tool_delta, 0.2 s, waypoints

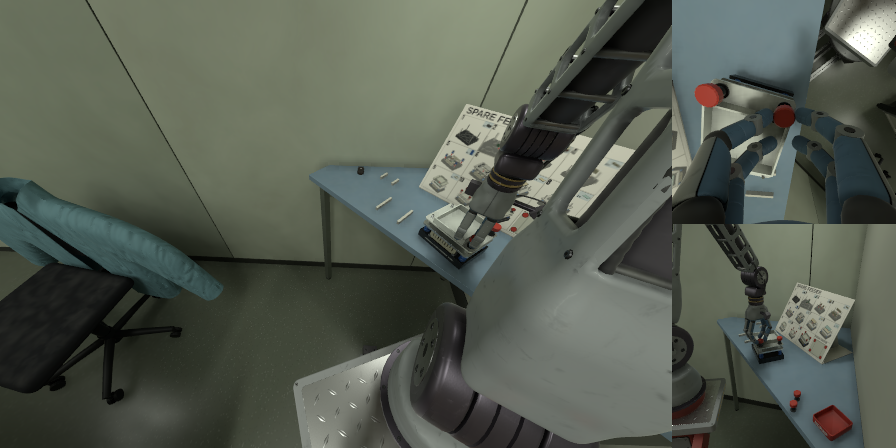R 325 413 357, 0 100 0, -65 0 -76, 23, tips 18 -19 147, 18 20 147, -18 17 147, -18 -16 147. Base. Camera 527, 0 73 69, 100 0 0

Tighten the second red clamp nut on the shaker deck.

R500498500500500514484t500506497i500488495m500492496r500508496 B500500500
